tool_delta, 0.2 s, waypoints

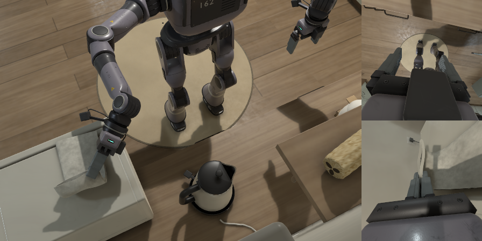R -261 877 273, -46 38 -80, -27 80 53, 7. L 421 955 771, 0 100 0, -91 0 -42, 94. Camera 2121, -2 90 44, 100 2 0

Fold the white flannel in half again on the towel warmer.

R494494508499502501498 L500500500
